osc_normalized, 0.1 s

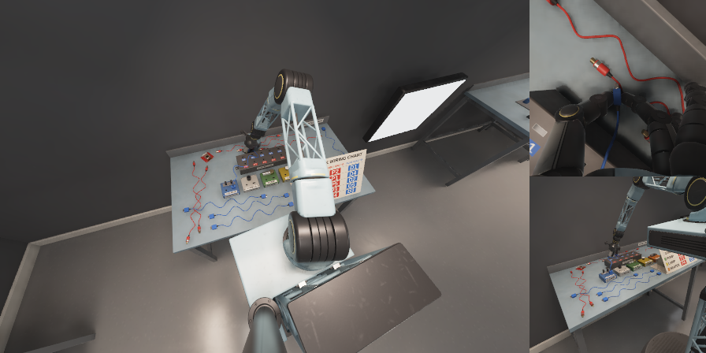R 860 -57 877, 32 20 -93, 53 -85 0, 8, tips 0 -17 176, 30 113 166, 0 14 179, -30 111 168. Camera 4 176 1894, 49 -21 -85, -40 -92 0

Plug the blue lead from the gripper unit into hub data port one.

[0.003, 0.006, 0.037, 0.000, 0.000, 0.000, 1.00, 0.000, 0.050, -0.031, 0.000, -0.013, 0.011, 0.000, -0.069, -0.056, 0.000, 0.000, 0.000]
